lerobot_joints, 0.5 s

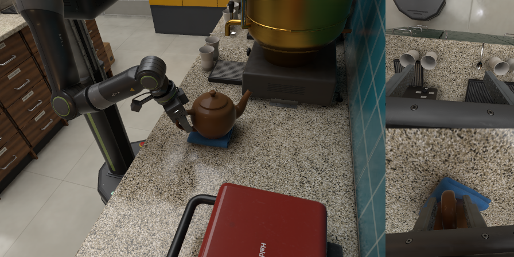R joints 6 18 111 30 -99 -28, 459 -270 78, 25 20 -95, -63 78 0, 40. L joints -15 147 142 120 -37 41, 310 323 344, 0 0 -100, 0 100 0, 110. Torso joints 878. Camera 739 -851 654, -30 67 -68, 94 32 -10
{"right_j1.pos": 5.6, "right_j2.pos": 18.5, "right_j3.pos": 111.0, "right_j4.pos": 29.6, "right_j5.pos": -98.8, "right_j6.pos": -27.6, "right_grip.pos": 36, "left_j1.pos": -15.0, "left_j2.pos": 146.8, "left_j3.pos": 142.1, "left_j4.pos": 120.0, "left_j5.pos": -37.0, "left_j6.pos": 41.1, "left_grip.pos": 100, "t1.pos": 877.7}

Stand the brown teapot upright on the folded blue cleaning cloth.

{"right_j1.pos": 0.8, "right_j2.pos": 39.1, "right_j3.pos": 123.8, "right_j4.pos": 52.2, "right_j5.pos": -90.8, "right_j6.pos": -15.1, "right_grip.pos": 36, "left_j1.pos": -15.0, "left_j2.pos": 146.8, "left_j3.pos": 142.1, "left_j4.pos": 120.1, "left_j5.pos": -37.0, "left_j6.pos": 41.0, "left_grip.pos": 100, "t1.pos": 877.7}
